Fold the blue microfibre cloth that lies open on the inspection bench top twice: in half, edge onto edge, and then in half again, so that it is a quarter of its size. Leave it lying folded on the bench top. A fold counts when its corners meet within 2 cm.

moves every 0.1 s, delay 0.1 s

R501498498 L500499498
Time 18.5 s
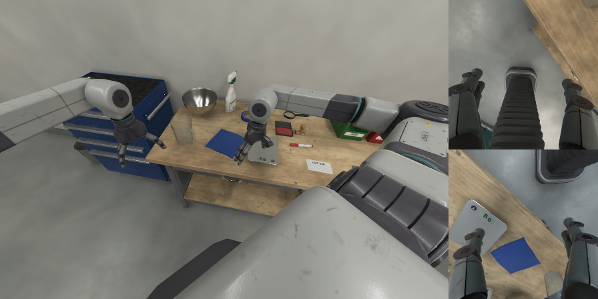C549 R533627355500600500417500444126t500425646i512574647m488574647e619559318 L427614341500600500583500556126t500575645i512426647m488426647e388547256

R501499504500499500500t500506500i500494500m500494500
R498501514500497500500t500512500i500489500m500489500
R495504526500495500500t500511500i500489500m500489500
R492507537501494500500t500509499i500490499m500490499
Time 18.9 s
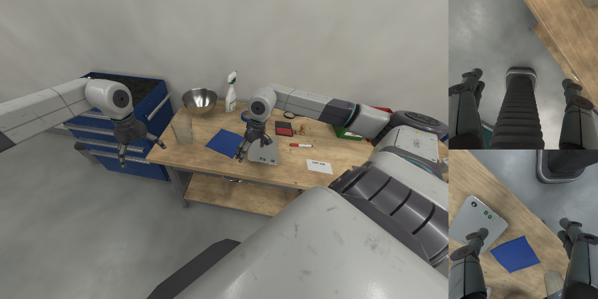C549 R532628360500600499419500442114t500434646i512565647m488565647e618567319 L427614341500600500583500556126t500575645i512426647m488426647e388547256

R490508543501494500500t500507500i500489500m500489500 L499498499
R490508544501493500500t500506500i500489500m500489500
R490509544501493499500t500506500i500488500m500488500
R491510545501494499500t500506500i500489500m500489500
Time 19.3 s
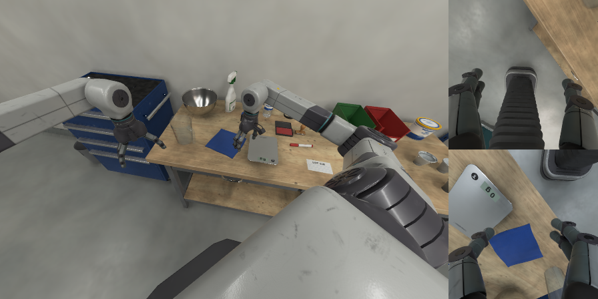C549 R529632378500600499425499434092t500443646i512552647m488552647e607584323 L427614341500600500583500556126t500575645i512426647m488426647e388547255

R491510545501494500500t500507500i500489500m500489500
R492511545501493500500t500508500i500488500m500488500
R492513544501493500500t500509500i500488500m500488500
R491514544501494500500t500509500i500489500m500489500
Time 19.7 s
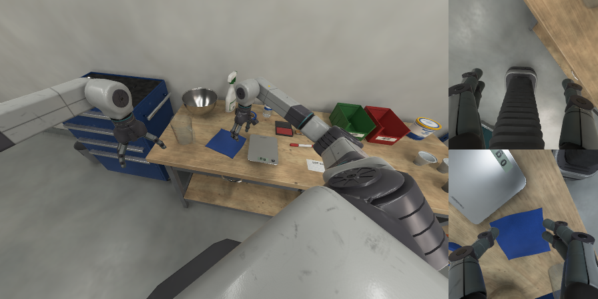C549 R525637397500600499431499427069t500452646i512538647m488538647e593590331 L427614341500600500583500556126t500575645i512426647m488426647e388547255

R491515543502494500500t500509500i500495500m500495500
R492517542502494500500t500510500i500496500m500496500
R493520540501494500500i500499500m500499500
R493522539501494500500t500507499i500493499m500493499
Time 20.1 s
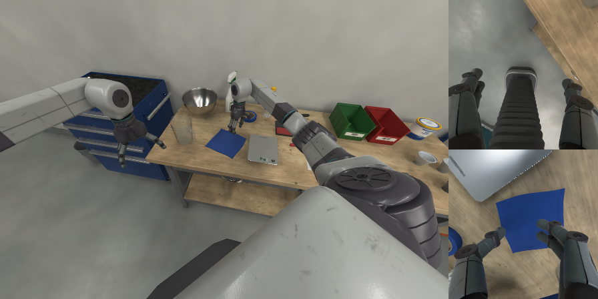C549 R521645416500600499438499421050t500463646i512530647m488530647e577591338 L427614341500600500583500556126t500575645i512426647m488426647e388547255

R494526536502494500500t500502500i500499500m500499500
R495529530502494500500t500503499i500498499m500498499
R497528519502494500500t500503500i500502500m500502500
R499524509502495500500
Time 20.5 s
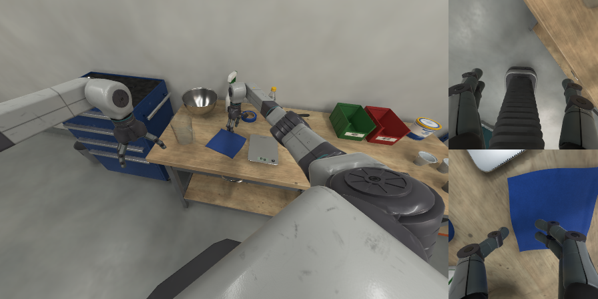C549 R518656430500600498446499416042t500468645i512527646m488527646e558586344 L427614341500600500583500556126t500575645i512426647m488426647e388547255

R501516502502497500500
hold
R501500498501500500500
R501498498
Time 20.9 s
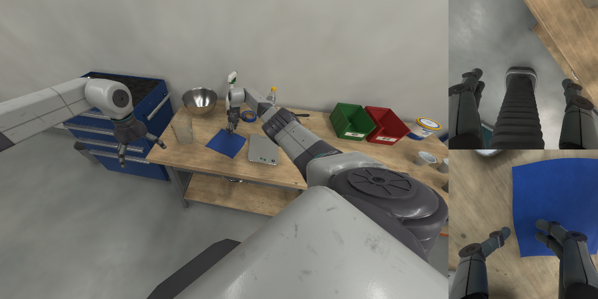C549 R518662432500600500449500414041t500470645i512528646m488528646e551584345 L427614341500600500583500556126t500575645i512426647m488426647e388547255

hold
hold
hold
R501498496
R501500496
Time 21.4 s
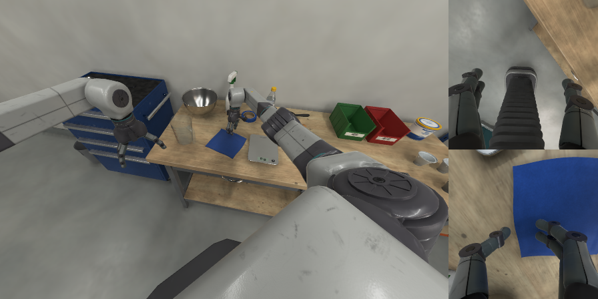C549 R518663432500600500449500414041t500470645i512528646m488528646e550583345 L427614341500600500583500556126t500575645i512426647m488426647e388547255

R501502496
R500503496
R500504495
R500504495
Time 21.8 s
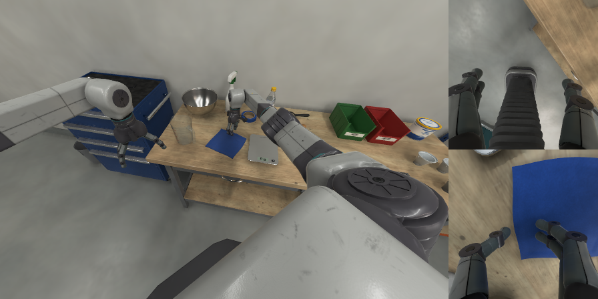C549 R519664432500600500449500414041t500470645i512528646m488528646e550584345 L427614341500600500583500556126t500575645i512426647m488426647e388547255

R500503496
R501503496
R500503496
R500504496
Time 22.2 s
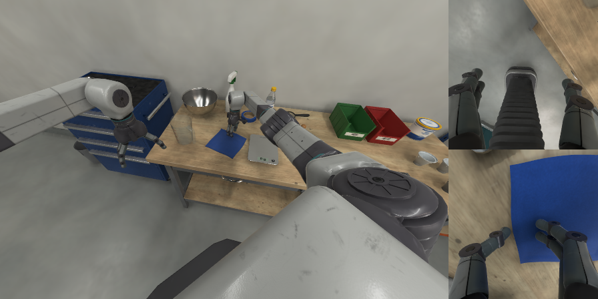C549 R519667431500600500449500414041t500470645i512528646m488528646e549584344 L427614341500600500583500556126t500575645i512426647m488426647e388547255

R500503497
R500503497
R500497496
Ri500501501
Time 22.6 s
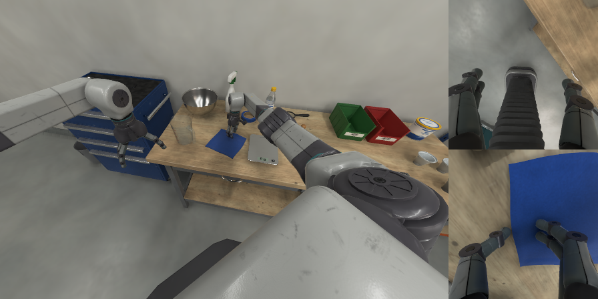C549 R518669432499600500449500414041t500470645i512528646m488529646e547583345 L427614341500600500583500556126t500575645i512426647m488426647e388547255

R501498497m500501501
hold
hold
hold
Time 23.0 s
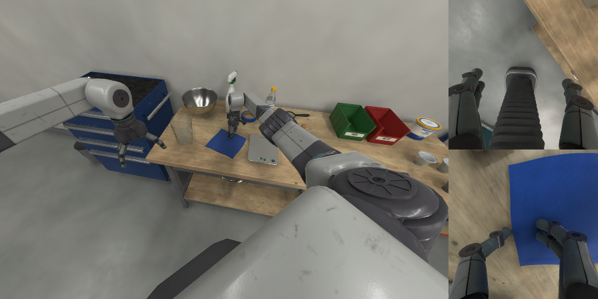C549 R518668431500600500449500414042t500470645i512529647m488529647e548584344 L427614341500600500583500556126t500575645i512426647m488426647e388547255

Rt500505500i500495500m500494500
hold
Rt500505500i500494500m500494500
Rt500505500i500495500m500494500
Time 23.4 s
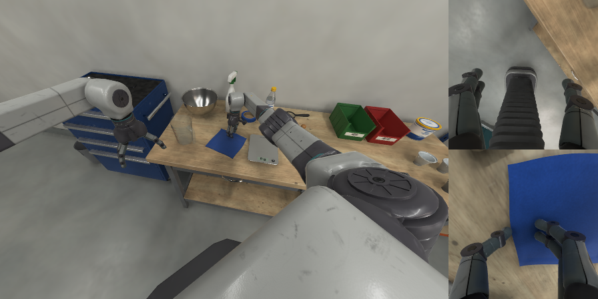C549 R518668431500600500449500414035t500474645i512526647m488526647e548584345 L427614341500600500583500556126t500575645i512426647m488426647e388547255

R501499497t500505500i500495500m500494500
Rt500505500i500495500m500494500
R501500497t500505500i500495500m500494500
Rt500505500i500495500m500494500
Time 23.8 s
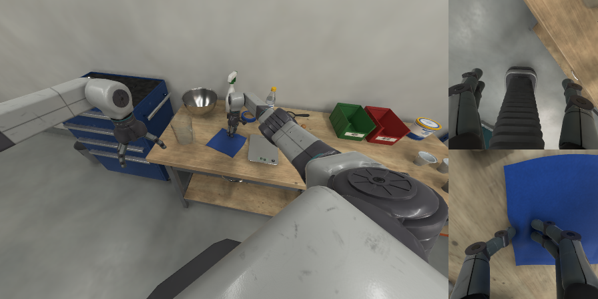C549 R518668431500600500449500414024t500479645i512521647m488520647e548584345 L427614341500600500583500556126t500575645i512426647m488426647e388547255

Rt500505500i500495500m500494500
Rt500505500i500495500m500494500
R501501497t500505500i500495500m500494500
Rt500505500i500495500m500494500
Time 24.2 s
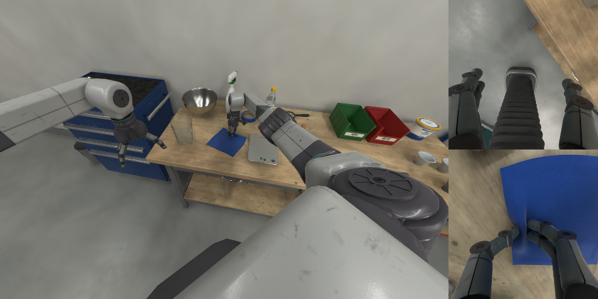C549 R519668432500600500449500414012t500485645i512515646m488513647e548583345 L427614341500600500583500556126t500575645i512426647m488426647e388547256

Rt500505500i500495500m500494500
Rt500505500i500496500m500494500
Rt500505500i500495500m500494500
Rt500506499i500495500m500499499
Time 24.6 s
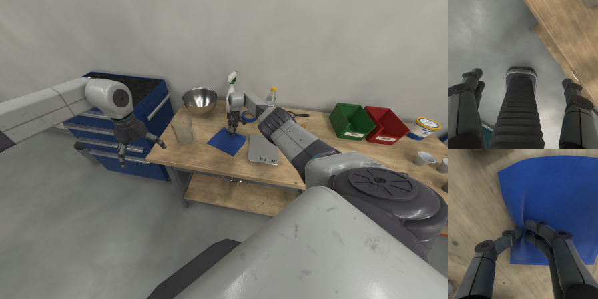C549 R518668432499600500449500414002t500490647i512510647m488508648e547583345 L427614341500600500583500556126t500575645i512426647m488426647e388547256

R501501496t500502499i500494500
Ri500496500
Rt500513494i500491496m500489496
Rt500523488i500484492m500482493
R501500497t500529482i500479488m500477488
hold
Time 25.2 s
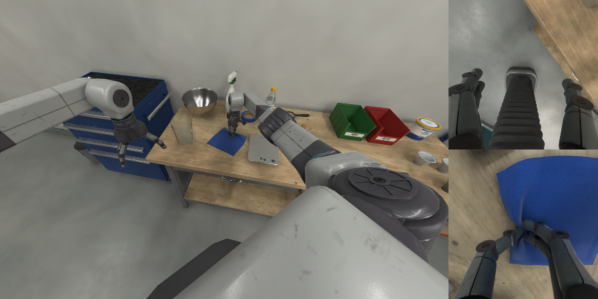C549 R518668432500600500449500414000t500492646i512507647m488507647e547583345 L427614341500600500583500556126t500575645i512426647m488426647e388547256

R501500496
Rm500478489
hold
hold
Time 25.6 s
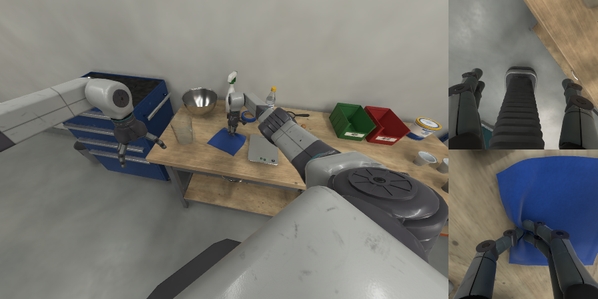C549 R518668432500600500449500414000t500492646i512507646m488507646e547583345 L427614341500600500583500556126t500575645i512426647m488426647e388547255

R500491496
R500482496501501499500
R498475494505501497500
R495474489508501495500
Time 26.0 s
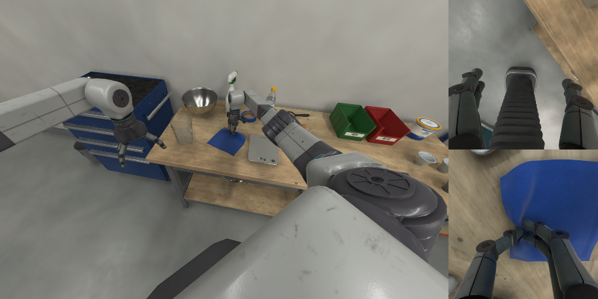C549 R518664431501600501448502414000t500492646i512507646m488507646e551585344 L427614341500600500583500556126t500575645i512426647m488426647e388547255

R491476483511501493500e532506495
R487477479514501491500
R484481474516502490500
R481486471516502490500
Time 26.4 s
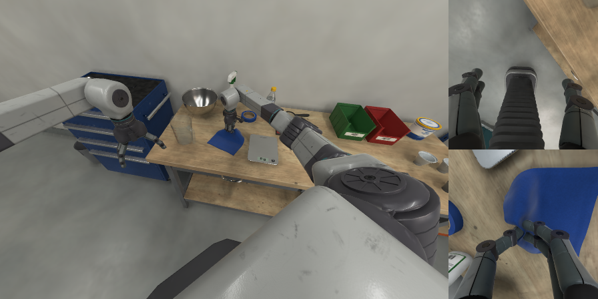C549 R515655425512597519448523417000t500492646i512506646m488506646e566589341 L427614341500600500583500556126t500575645i512426647m488426647e388547255

R480493470515502490500
R481500471514503491500
R482506473511503493500
R485511476507502495500t500528483i500481490
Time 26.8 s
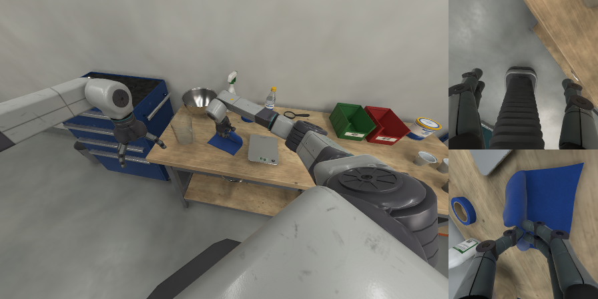C549 R507654414526588539450547427000t500492646i512506646m488506646e571591340 L427614341500600500583500556126t500575645i512426647m488426647e388547255

R489515481503502497500
R491517486
R494516491e492502501
R497515494e493499502
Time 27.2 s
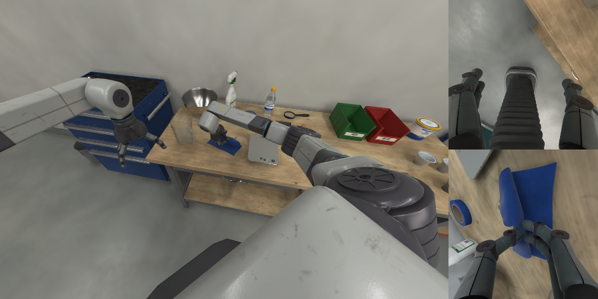C549 R503660407530586542450552430000t500492646i512506646m488506646e568594338 L427614341500600500583500556126t500575645i512426647m488426647e388547255

R499510496
hold
hold
hold
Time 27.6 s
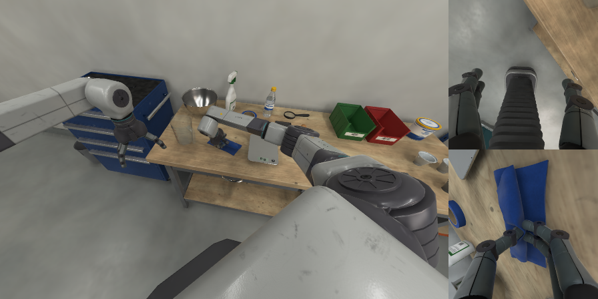C549 R502665406530586542450552430000t500492646i512506646m488506646e567594339 L427614341500600500583500556126t500575645i512426647m488426647e388547255

hold
hold
R500497499
R500496498
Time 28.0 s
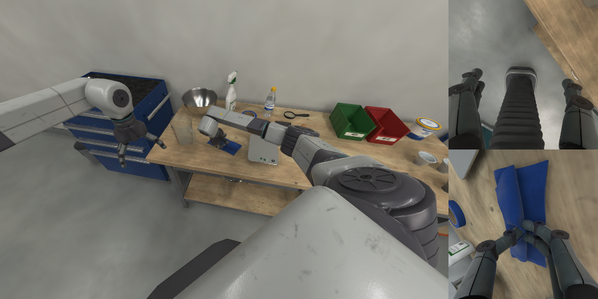C549 R502664406530586542450552430000t500492646i512506646m488506646e567594339 L427614341500600500583500556126t500575645i512426647m488426647e388547255

hold
hold
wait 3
R500498499494500504500t500525485i500484491m500482490
R501499500488500508500t500508494i500498497m500497497
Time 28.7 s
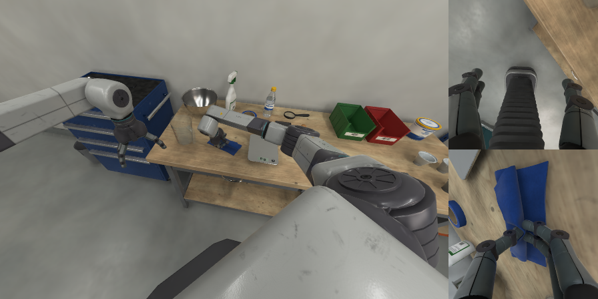C549 R502664406530586542450552430000t500492646i512506646m488506646e567594339 L427614341500600500583500556126t500575645i512426647m488426647e388547255

R502499501485501511500t500486499i500517500m500516500
R502499501485500511500t500476500i500523501m500522501
R502498501485500511500t500474501i500524501m500525501
R501498500485500511500t500486501i500513501m500514501
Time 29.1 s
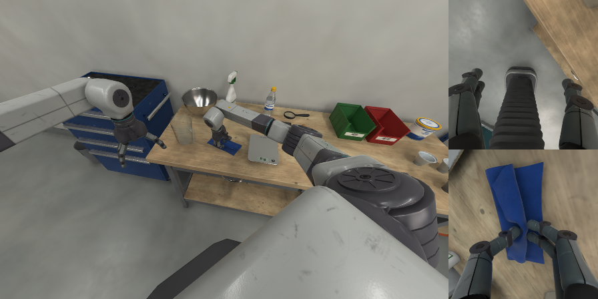C549 R502664406518595524445530422021t500481645i512519646m488518646e569594339 L427614341500600500583500556126t500575645i512426647m488426647e388547255

R500499499485500511500t500496500i500505500m500505500
R499499498486500510500t500501500
R497499494492500506500
R494498490497500503500
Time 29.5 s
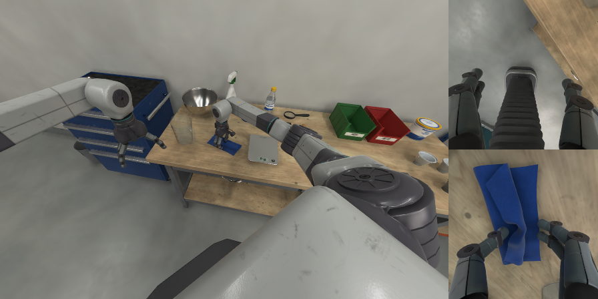C549 R502665406503600503442504419047t500467646i512531646m488531647e568594339 L427614341500600500583500556126t500575645i512426647m488426647e388547255

R491499485
R488498483
R488498481
R488497481
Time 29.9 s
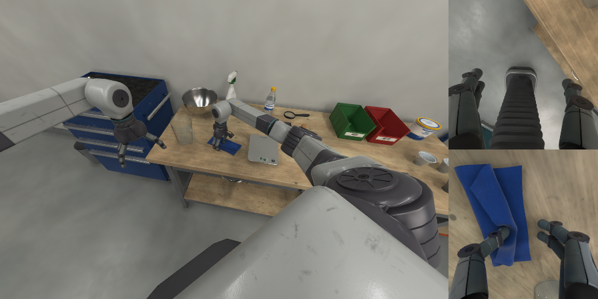C549 R498665401500600500442500419046t500468646i512531646m488531647e568595338 L427614341500600500583500556126t500575645i512426647m488426647e388547255

R489493483
R490488486500502500500
R494485490500508500500
R499484494500515500500
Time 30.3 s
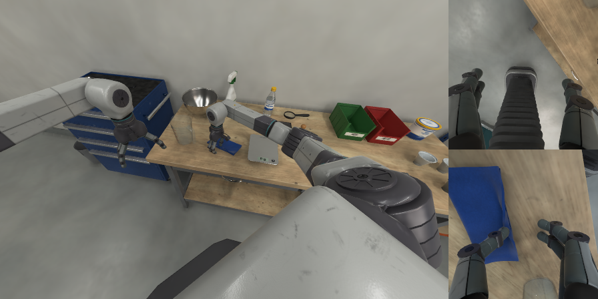C549 R494663394500600500441500419046t500468646i512531646m488531647e569596337 L427614341500600500583500556126t500575645i512426647m488426647e388547255

R503485498500519500500i500499500
R505486499500520500500
R508487500500520500500
R509488501500520500500
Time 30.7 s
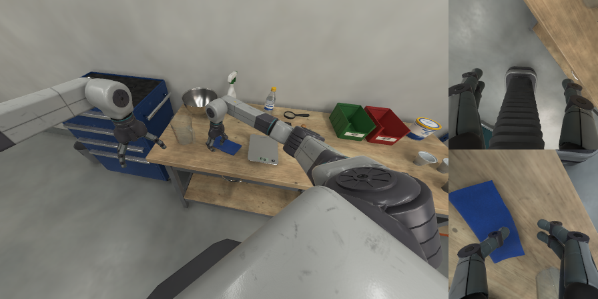C549 R494657393500600500423501436046t500468646i512531646m488531647e571595337 L427614341500600500583500556126t500575645i512426647m488426647e388547255

R510490502500519500500
R511491503500520500500
R512492503500520500500
R513494503500520500500
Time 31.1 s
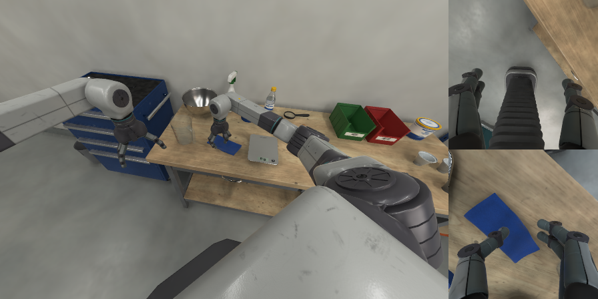C549 R499653395500600500408500461046t500468646i512531646m488531647e574594337 L427614341500600500583500556126t500575645i512426647m488426647e388547255

R513495503500519500500
R513495503500519500500
R513496504500520500500
R513497504500520500500
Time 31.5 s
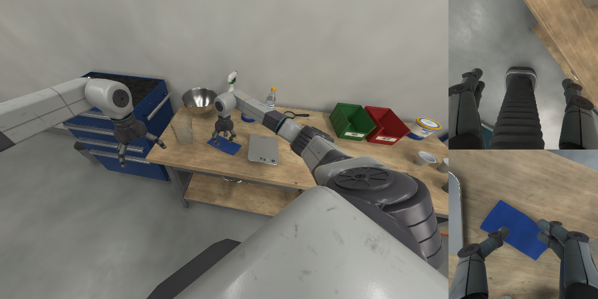C549 R504652397500600500401500489046t500468646i512531646m488531647e577594336 L427614341500600500583500556126t500575645i512426647m488426647e388547255

R513498503500519500500
R513498504500519500500
R513499504501519500500
R513500504501519500500
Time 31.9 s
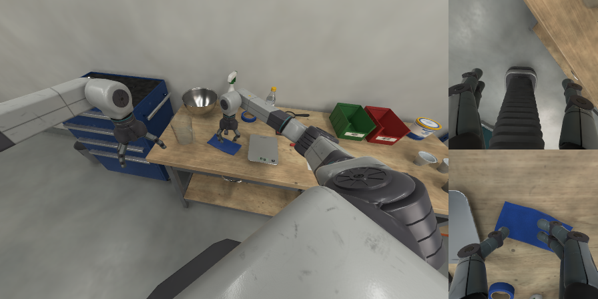C549 R510651399500600500402500518046t500468646i512531646m488531647e580594335 L427614341500600500583500556126t500575645i512426647m488426647e388547255

R512501503500519500500
R510502503500518500500
R507503502500515500500
R505503501500513500500
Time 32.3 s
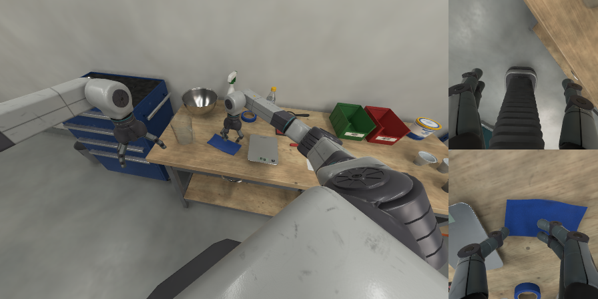C549 R515652401500600500410500544046t500468646i512531646m488531647e582594334 L427614341500600500583500556126t500575645i512426647m488426647e388547255

R502501499500508500500
hold
hold
R503501497
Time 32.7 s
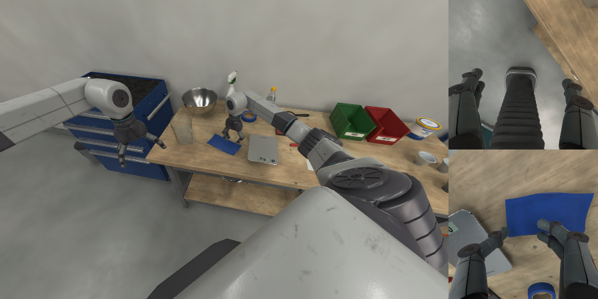C549 R516654401500600500416500555046t500468646i512531646m488531647e582594334 L427614341500600500583500556126t500575645i512426647m488426647e388547255

R507506495
R510513494
R510519493
R508524494500499500500
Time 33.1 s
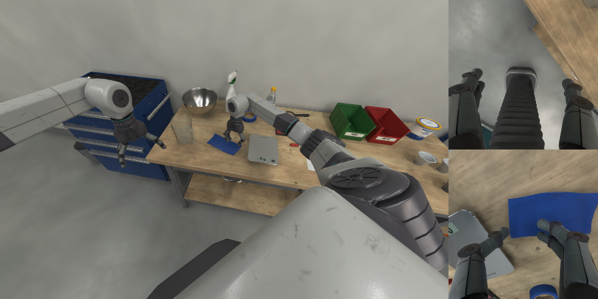C549 R518657400500600500416500555046t500468646i512531646m488531647e585595333 L427614341500600500583500556126t500575645i512426647m488426647e388547255

R504523496
R501516498
R500508499
R500503499
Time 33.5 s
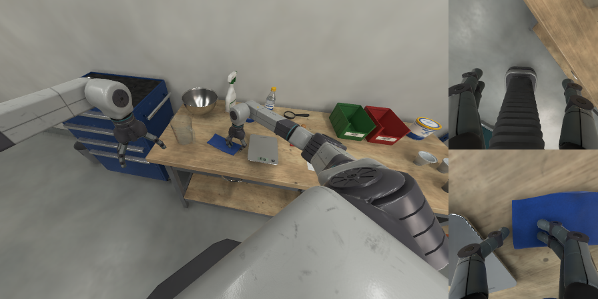C549 R521666399500600500416500554046t500468646i512531646m488531647e585597331 L427614341500600500583500556126t500575645i512426647m488426647e388547255

hold
Ri500501500
hold
Rt500503500i500498500m500497500
Rt500505500i500496500m500495500
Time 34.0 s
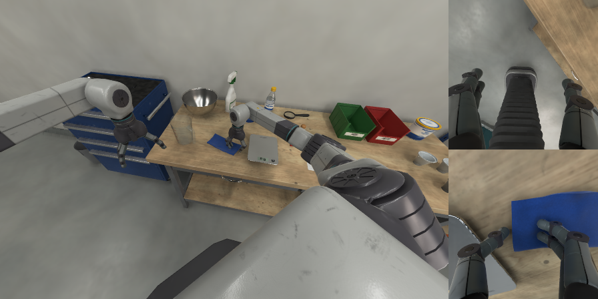C549 R521668399500600500416500554046t500468646i512531646m488531647e585598331 L427614341500600500583500556126t500575645i512426647m488426647e388547255

Rt500505500i500496500m500495500
Rt500505500i500496500m500495500
Rt500505500i500496500m500495500
R500500498t500505500i500496500m500495500
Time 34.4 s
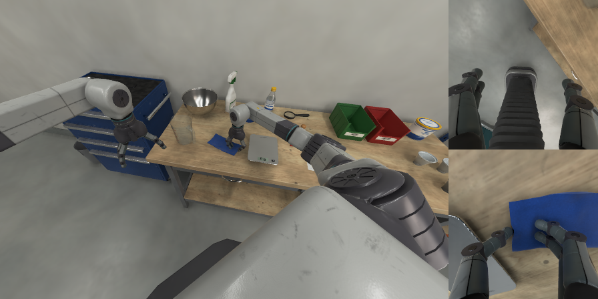C549 R521668399500600500416500554035t500474646i512527646m488526647e585598331 L427614341500600500583500556126t500575645i512426647m488426647e388547255

R500501498t500505500i500496500m500495500
Rt500505500i500496500m500495500
Rt500505500i500496501m500495500
R501501498t500505500i500496501m500495500
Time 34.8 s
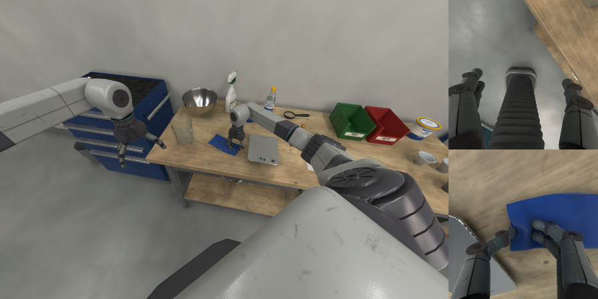C549 R521668399500600500416500554025t500480646i512522646m488522647e585598331 L427614341500600500583500556126t500575645i512426647m488426647e388547255

R501501498500500499500t500505500i500496500m500495500
Rt500505500i500495500m500495500
R500502499t500505500i500495500m500495500
Rt500505500i500495500m500495500
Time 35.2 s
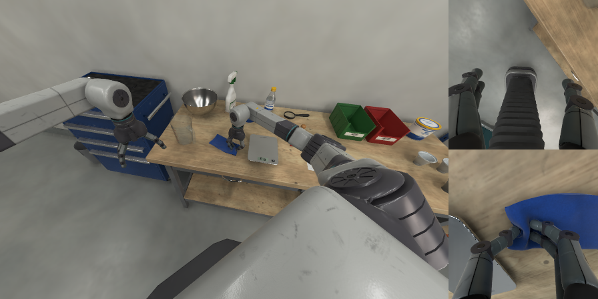C549 R521668399500600500416500554015t500486646i512518647m488517647e585598331 L427614341500600500583500556126t500575645i512426647m488426647e388547256

R501501498t500506500i500495500m500495500
Rt500506500i500495500m500495500
Rt500506500i500495500m500495500
Rt500507499i500495500m500494500
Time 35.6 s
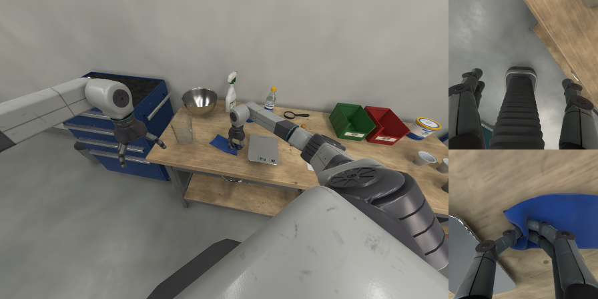C549 R521668399500600500416500554006t500491646i512513647m488514647e585598331 L427614341500600500583500556126t500575645i512426647m488426647e388547256

Rt500502499i500495500m500499500
Ri500494499m500499499
Ri500493499
Rt500508497i500495498m500494498
Rt500518491i500488494m500487495
Rt500527484i500481490m500480491
Rt500528482i500479489m500478490
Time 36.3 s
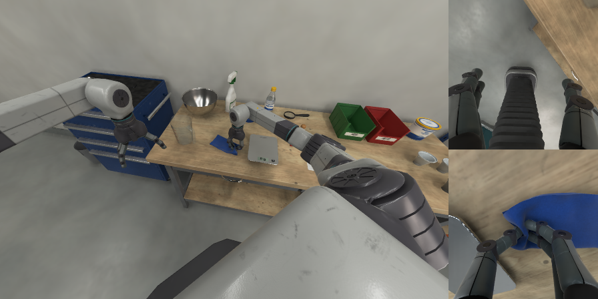C549 R521668399500600500416500554002t500492646i512510647m488513646e585598331 L427614341500600500583500556126t500575645i512426647m488426647e388547256

Ri500479490
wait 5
R500491499
R499481499500499500500
R495474501
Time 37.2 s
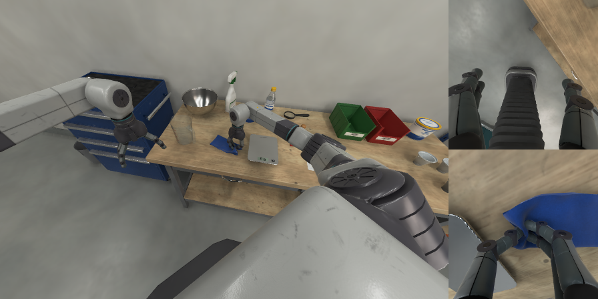C549 R521666399501600500416500554000t500493645i512510646m488511646e585597331 L427614341500600500583500556126t500575645i512426647m488426647e388547255

R492472503
R487473506
R484477508
R481484510
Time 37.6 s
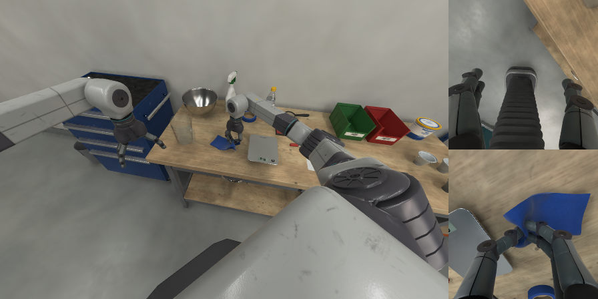C549 R517656402500600500415500553000t500493645i512510646m488511646e583595333 L427614341500600500583500556126t500575645i512426647m488426647e388547255

R479489512
R478496512
R479502511
R481507510
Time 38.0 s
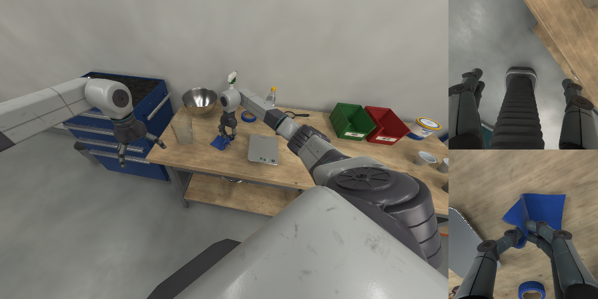C549 R508653407500600500415500553000t500493645i512510646m488511646e574594337 L427614341500600500583500556126t500575645i512426647m488426647e388547255

R483511509
R487513506
R491512504
R495512502
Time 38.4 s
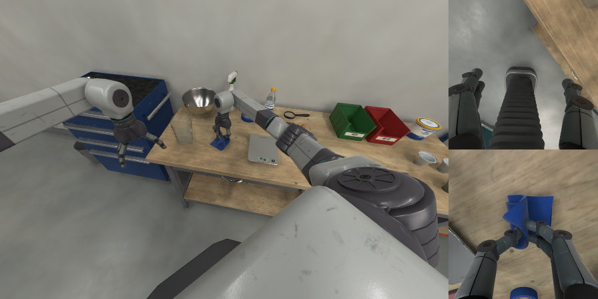C549 R502658411500600500415501553000t500493645i512510646m488511646e564594339 L427614341500600500583500556126t500575645i512426647m488426647e388547255

R497510500
R499505499
hold
hold
